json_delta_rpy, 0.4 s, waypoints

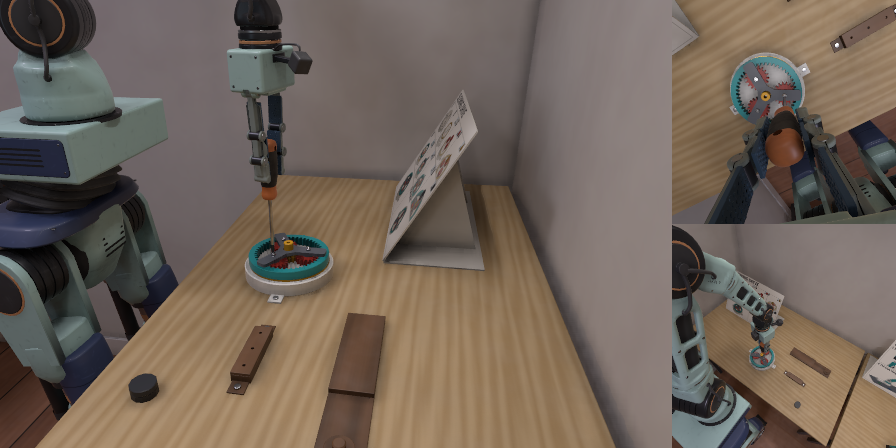R 348 31 222, 0 0 -100, -24 -97 0, 31. Base. Camera 600 -701 466, -17 89 -42, 98 19 -1

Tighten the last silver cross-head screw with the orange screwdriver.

{"arm": {"position": {"x": 1.2, "y": -1.1, "z": -3.4}, "grip": 0.15}, "base": {"forward": -0.1, "left": 0.1, "turn_left": 0.0}}
